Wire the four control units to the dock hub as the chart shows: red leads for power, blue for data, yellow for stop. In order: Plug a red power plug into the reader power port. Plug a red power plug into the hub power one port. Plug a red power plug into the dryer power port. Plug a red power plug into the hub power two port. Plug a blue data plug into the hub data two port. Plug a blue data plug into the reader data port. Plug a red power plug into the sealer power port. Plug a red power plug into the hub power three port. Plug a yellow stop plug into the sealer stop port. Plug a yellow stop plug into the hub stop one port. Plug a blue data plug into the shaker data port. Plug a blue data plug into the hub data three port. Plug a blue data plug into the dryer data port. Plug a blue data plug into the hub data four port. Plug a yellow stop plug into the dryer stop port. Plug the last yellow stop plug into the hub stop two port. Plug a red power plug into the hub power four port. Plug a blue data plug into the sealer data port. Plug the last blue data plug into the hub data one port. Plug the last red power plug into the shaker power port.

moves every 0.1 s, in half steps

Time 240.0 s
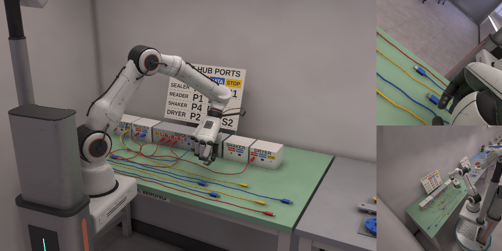C520 R523690646499600500453500412005t524547655i525586657m509561605r486557594l470556585e459576626

R522508478501510498500
R509502489
R501500496498502499500
R497498501
hold
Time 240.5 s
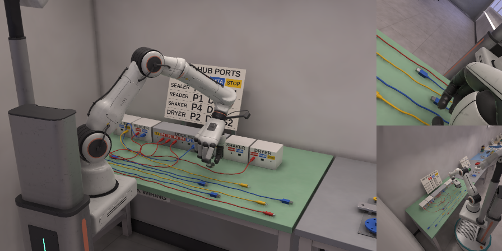C520 R525691644500600500449500414005t524547655i525586657m509561605r486557594l470556585e461578625

hold
hold
hold
R496498499
hold
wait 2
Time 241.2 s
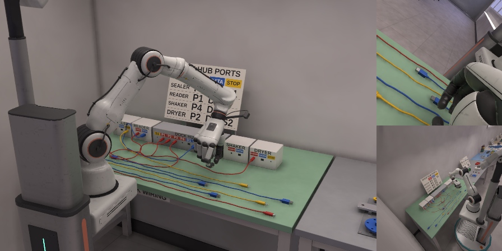C520 R525691644500600500450500414005t524547655i525586657m509561605r486557594l470556585e461577625

B500496500
B498484500
B496468500
B494456500
B494450500
